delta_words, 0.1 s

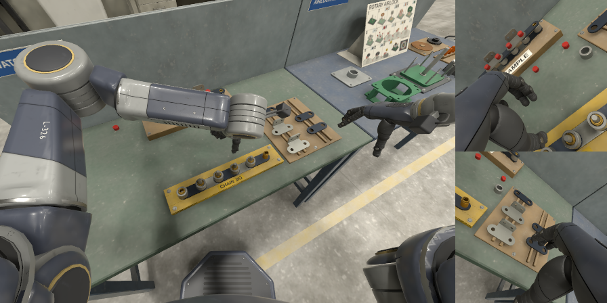R 367 388 326, 0 100 0, -43 0 90, 96, tips 15 -12 123, 21 106 124, 4 106 125, -13 107 122, -28 104 102. L 7 429 344, 0 100 0, 34 0 -94, 49, tips 15 -15 124, 24 -79 126, 6 -79 126, -10 -40 66, -21 -39 60. Base. Head 0 54. Camera 1430, 0 81 58, 100 0 0

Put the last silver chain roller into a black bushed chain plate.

R right 0 tipaway 0 L left 53 up 10 near 3 cw 6 open 1t500500500i500500500m500500500r500500500l500499500
